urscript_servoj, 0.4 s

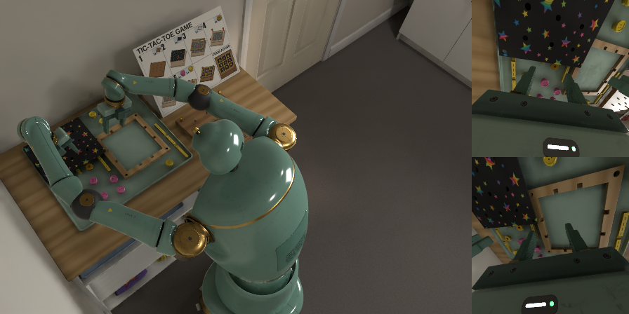R joints 126 -9 -84 35 -113 112 20, 676 64 117, 4 24 -97, -16 -96 -24, 57. L joints 128 27 -91 43 154 -127 55, 706 255 118, -4 -24 -97, -16 -96 24, 56. Torso joints 101. Base. Camera -182 541 1386, 29 -44 -85, -79 -62 5
servoj([2.2066, -0.1547, -1.4720, 0.6177, -1.9771, 1.9511, 0.3447]) # right
rq_move(122) # right
servoj([2.2262, 0.4716, -1.5932, 0.7551, 2.6947, -2.2109, 0.9627]) # left
rq_move(125) # left
set_torso([0.101])
set_base([0.000, 0.000, 0.0000])

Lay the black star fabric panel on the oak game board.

servoj([2.2262, 0.4708, -1.5933, 0.7543, 2.6948, -2.2110, 0.9627]) # left
set_base([0.012, 0.008, -0.0001])
